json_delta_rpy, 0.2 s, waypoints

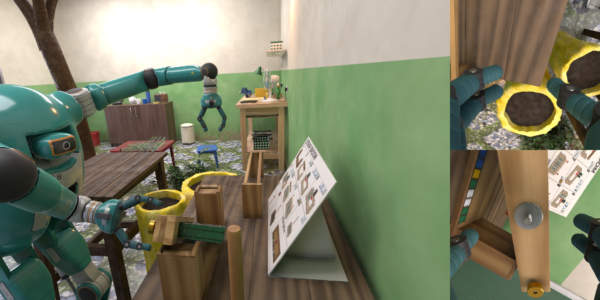R 481 -94 126, 97 9 -22, 15 50 85, 100, tips 0 -59 145, 12 58 146, -12 58 146. L 534 426 283, 0 0 -100, -98 -22 0, 46, tips 0 32 145, 12 -31 146, -12 -31 146. Base. Camera 824 -663 504, -21 94 -28, 98 20 -6

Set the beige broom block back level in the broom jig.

{"right": {"position": {"x": 4.5, "y": 3.6, "z": -2.2}, "rotation": {"roll": -2.0, "pitch": -3.4, "yaw": 2.9}, "thumb": {"thumb_x": 0.0, "thumb_y": -0.3, "thumb_z": 0.6}, "index": {"index_x": 0.0, "index_y": -0.6, "index_z": 0.6}, "middle": {"middle_x": 0.0, "middle_y": 0.1, "middle_z": -0.1}}, "left": {"position": {"x": 0.0, "y": 0.1, "z": 0.3}, "thumb": {"thumb_x": 0.0, "thumb_y": 0.1, "thumb_z": 0.0}, "index": {"index_x": 0.0, "index_y": -0.7, "index_z": 0.0}, "middle": {"middle_x": 0.0, "middle_y": -0.1, "middle_z": -0.1}}}
